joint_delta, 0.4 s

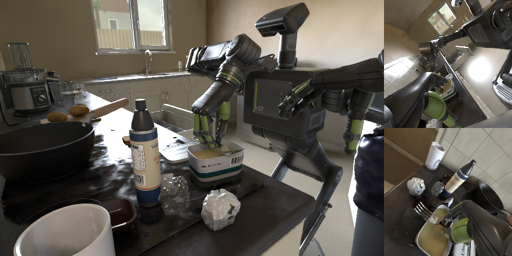R joints 111 -10 -91 65 -104 89 -97, 521 143 248, -4 4 -100, 99 -14 -4, 2, tips 15 38 124, 24 54 125, 7 55 125, -11 42 56, -22 42 51. L joints 85 55 -43 63 127 -114 -65, 452 342 316, 0 -32 -95, 12 94 -31, 96, tips 15 12 123, 21 -106 124, 4 -107 125, -13 -107 122, -28 -104 103. Torso joints 296. Camera 856 514 445, -56 -77 -31, -80 60 -2

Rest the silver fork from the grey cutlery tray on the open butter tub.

R497502498506498499504498t502514495i498493498m499494497r500500500l501499501 Lt500500500i500499499m500500500r500500500l500499499
